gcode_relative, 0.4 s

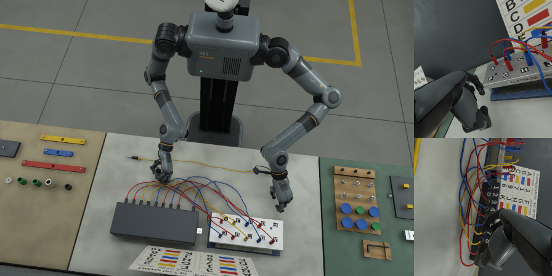R 547 -226 69, 52 -61 -60, 77 64 1, 13, tips 17 26 108, 26 66 109, 6 44 74, -13 40 66. L 599 307 97, 18 1 -98, -85 -50 -16, 13, tips 17 -26 108, 26 -66 109, 6 -43 75, -13 -40 67. Base. Camera 965 23 1394, -44 -3 -90, -12 99 3

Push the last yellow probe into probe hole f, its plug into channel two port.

T1 G91 G1 X-47.1 Y-58.9 Z-4.4 A5.9 B-2.9 C-21.7 S13.4
T1 M100 (ring) 0.2 -0.2 1.2
T2 G91 G1 X-75.8 Y-4.5 Z-17.8 A21.1 B7.3 C-4.2 S12.8
